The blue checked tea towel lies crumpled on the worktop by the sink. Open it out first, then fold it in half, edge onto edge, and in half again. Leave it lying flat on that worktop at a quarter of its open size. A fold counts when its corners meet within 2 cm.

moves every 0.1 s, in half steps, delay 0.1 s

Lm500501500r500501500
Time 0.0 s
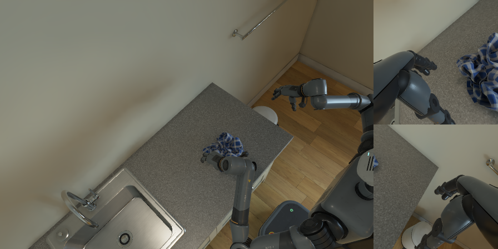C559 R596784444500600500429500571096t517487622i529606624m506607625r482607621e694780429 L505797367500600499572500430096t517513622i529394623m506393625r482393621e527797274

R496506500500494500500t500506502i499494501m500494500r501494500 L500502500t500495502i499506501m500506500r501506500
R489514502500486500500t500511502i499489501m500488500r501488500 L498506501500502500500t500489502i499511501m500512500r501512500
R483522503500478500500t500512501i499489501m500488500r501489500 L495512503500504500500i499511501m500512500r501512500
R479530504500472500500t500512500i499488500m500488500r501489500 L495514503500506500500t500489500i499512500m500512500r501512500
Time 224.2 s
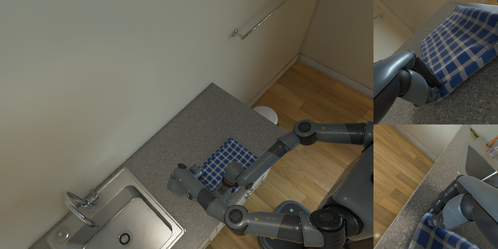C559 R511835334500600500430500429000t515536625i524551625m506552625r487547620e604761387 L480835364505599511432512428000t514456622i524445626m506438624r487447619e522755296

Rt502479499i502524500m500524500r498525501 Lt504531500i502477497m500486500r498482501
Rt502475500i502521500m500522500 Lt499515500i502484501m500486500r499486500
Rt501482500i501515500r499508499 Lt498504500i501493503
Rt500494500i501506500m500505500r499506499 Lt498497500i500499502
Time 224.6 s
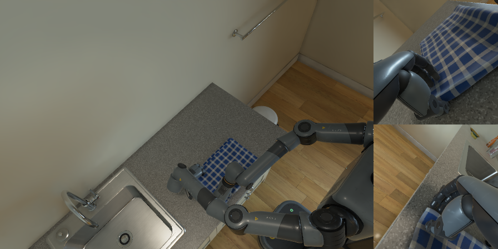C559 R511835334500600500430500429036t517521624i526572625m506574625r485572622e604761387 L480835364505599511432512428046t519487623i526423622m506426625r485425621e522755296

Ri500502500m500501500
Rt500501500 Lt499499500
Rt500501500
hold
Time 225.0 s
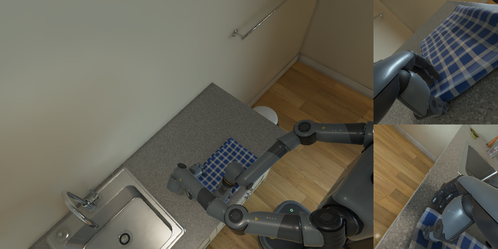C559 R511835334500600500430500429047t517515624i526578625m506579624r485578621e604761387 L480835364505599511432512428047t517485623i526422624m506422625r485422621e522755296

hold
hold
hold
R495498496 L495498496498500501500
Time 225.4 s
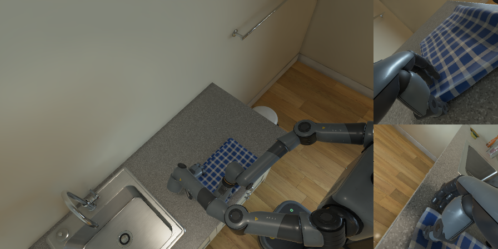C559 R511835334500600500430500429047t517515624i526578625m506579624r485578621e604761387 L480835364505599511432512428047t517485623i526422624m506422625r485422621e522755296

R482496483e485486472 L485494483492498503500
R473490472e473476453 L476490473487498506500
R469482470e477474448 L471482469485496507500
R477468474e483476466 L477470470487494506500
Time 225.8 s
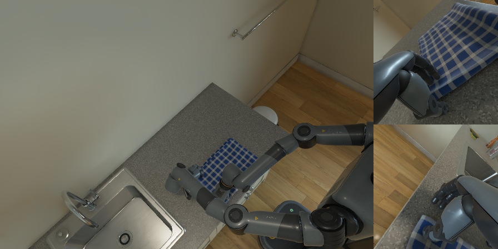C559 R507834330501600500430500429046t517515624i526578625m506578624r485578621e601759381 L476834360502600505433505426047t517485623i526422624m506422625r485422621e522754296

R492444491e492468510 L494442483493486504500
R510426513e502448556 L507422489498478501500
R534428540498506504500 L515424483500472500500
R554442560495512508500 L517436475500470500500
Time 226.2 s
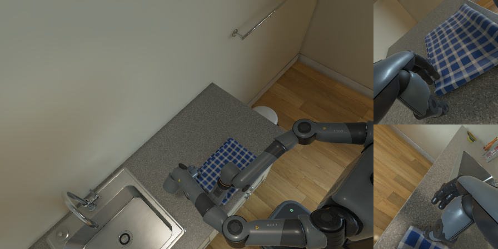C559 R505823329500600500430500429046t517516624i526578625m506579624r485578621e599751382 L474823356500600500440500420047t517485623i526422624m506422625r485422621e519745285

R565460575492514510500 L516450469499470498500
R569470580492516510500 L512460467501470497500
R571476580491518508500 L511466465502470499500e516452438
R571478580491518508500 L512466462500470500500e520450441
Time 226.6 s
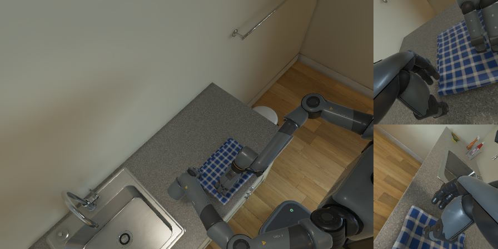C559 R519812346492600496422491438046t517516624i526578625m506578624r485578621e611743409 L478811349500600500463500407047t517485623i526422624m506422625r485422621e520735267

R571476580490516511500 L512464462500470500500
R571476580490516511500 L512466462500470500500
R571478580491518508500 L513468464500470500500
R569480584492518510500 L511468465502472499500
